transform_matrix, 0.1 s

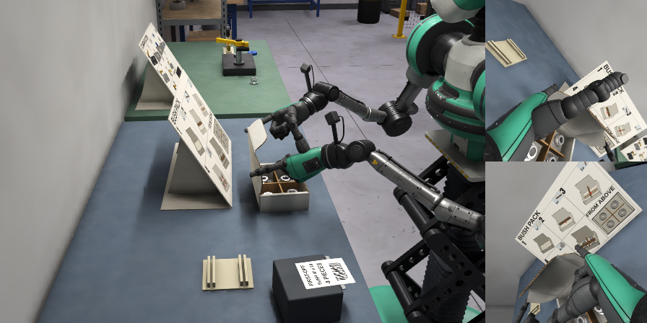R 529 -75 169, 38 90 -20, 81 -43 -39, 88, tips 15 -12 123, 27 146 94, 5 36 72, -10 40 66, -22 39 60. L 538 50 166, 39 -90 -18, -81 -43 40, 56, tips 123 -19 41, 27 -145 96, 6 -36 72, -9 -33 67, -20 -34 62. Base. Camera 712 1135 717, -6 -88 -47, -100 8 -1
right matrix: 0.436 0.814 0.385 0.529 0.015 -0.434 0.901 -0.075 0.900 -0.387 -0.202 0.169; gripper: 0.088; thumb: 0.015 -0.012 0.123; index: 0.027 0.146 0.094; middle: 0.005 0.036 0.072; ring: -0.010 0.040 0.066; little: -0.022 0.039 0.060
left matrix: 0.439 -0.809 0.390 0.538 0.010 -0.430 -0.903 0.050 0.898 0.401 -0.180 0.166; gripper: 0.056; thumb: 0.123 -0.019 0.041; index: 0.027 -0.145 0.096; middle: 0.006 -0.036 0.072; ring: -0.009 -0.033 0.067; little: -0.020 -0.034 0.062
base: 0.000 0.000 0.000

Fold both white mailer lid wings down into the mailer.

right matrix: 0.437 0.813 0.384 0.530 0.015 -0.434 0.901 -0.070 0.899 -0.388 -0.202 0.168; thumb: 0.016 -0.012 0.123; middle: 0.006 0.035 0.073; little: -0.021 0.039 0.060
left matrix: 0.439 -0.809 0.391 0.538 0.011 -0.430 -0.903 0.046 0.898 0.401 -0.181 0.166; index: 0.027 -0.148 0.091; middle: 0.006 -0.035 0.072; ring: -0.009 -0.032 0.068; little: -0.019 -0.034 0.062
